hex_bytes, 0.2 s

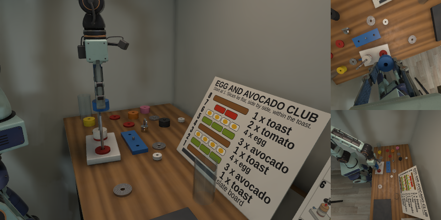R -203 233 747, 0 100 -1, 30 -1 -95, 50. Base. Camera 452, 0 34 94, 100 -1 0

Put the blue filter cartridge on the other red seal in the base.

7D874E80D800800800B8B800800800
